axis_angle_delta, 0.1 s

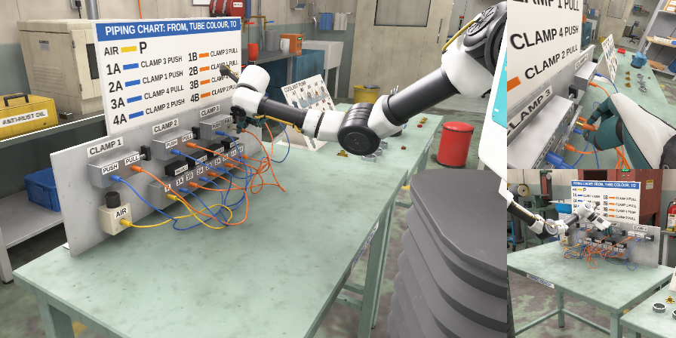R 521 -628 178, 41 -18 -89, -39 -92 0, 1, tips 15 36 125, 16 58 125, 6 45 65, -10 42 58, -22 41 52. Base. Camera 353 537 528, 10 -92 -38, -99 -11 1

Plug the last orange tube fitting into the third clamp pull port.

position: 0.2 -0.1 0.0; gripper: 0.0; thumb: 0.1 0.6 -0.1; index: 0.2 -0.6 -0.1; middle: 0.0 0.0 0.0; ring: 0.0 0.0 0.0; little: 0.0 0.0 0.0
base: 0.0 0.0 0.0
